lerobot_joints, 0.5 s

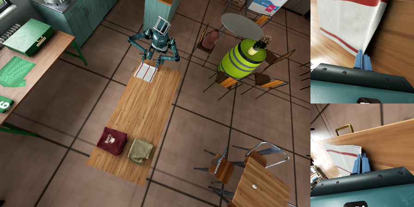R joints 88 43 -111 129 -140 75 7, 434 -142 805, 56 0 -83, -83 0 -56, 3. L joints 97 35 -120 127 42 -72 17, 433 118 804, 56 0 -83, -83 -1 -56, 2. Torso joints 306. Base. Camera 1833 320 2724, -37 1 -93, -35 93 15
{"right_j1.pos": 88.1, "right_j2.pos": 43.4, "right_j3.pos": -110.7, "right_j4.pos": 128.6, "right_j5.pos": -140.2, "right_j6.pos": 75.2, "right_j7.pos": 7.4, "right_grip.pos": 2, "left_j1.pos": 96.6, "left_j2.pos": 34.6, "left_j3.pos": -119.7, "left_j4.pos": 127.1, "left_j5.pos": 42.4, "left_j6.pos": -72.3, "left_j7.pos": 17.2, "left_grip.pos": 2, "t1.pos": 305.8, "forward.pos": 0.0, "left.pos": 0.0, "turn_left.pos": 0.0}

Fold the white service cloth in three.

{"right_j1.pos": 88.9, "right_j2.pos": 43.2, "right_j3.pos": -112.2, "right_j4.pos": 129.4, "right_j5.pos": -141.0, "right_j6.pos": 75.1, "right_j7.pos": 8.8, "right_grip.pos": 1, "left_j1.pos": 96.2, "left_j2.pos": 34.9, "left_j3.pos": -120.0, "left_j4.pos": 128.0, "left_j5.pos": 41.2, "left_j6.pos": -72.7, "left_j7.pos": 18.1, "left_grip.pos": 2, "t1.pos": 305.8, "forward.pos": 0.0, "left.pos": 0.2, "turn_left.pos": 0.0}
